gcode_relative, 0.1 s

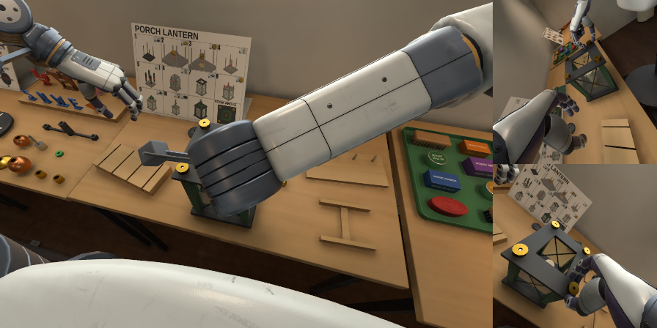R 331 75 986, 0 0 -100, 100 5 0, 30, tips 15 24 124, 24 69 125, 6 69 125, -10 41 64, -22 39 58. L 425 394 1003, 0 0 -100, -25 97 0, 44, tips 15 -17 124, 24 -77 125, 6 -76 125, -10 -40 66, -21 -39 59. Base. Head 14 55. Camera 120 18 1349, 56 14 -82, 24 -97 0

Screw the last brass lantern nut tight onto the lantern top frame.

T1 G91 G1 X0.0 Y0.3 Z0.5 A0.0 B0.0 C11.5 S30.3
T1 M100 (little) -0.2 -0.1 1.2
T2 G91 G1 X0.0 Y0.0 Z0.0 A0.0 B0.0 C0.0 S43.7
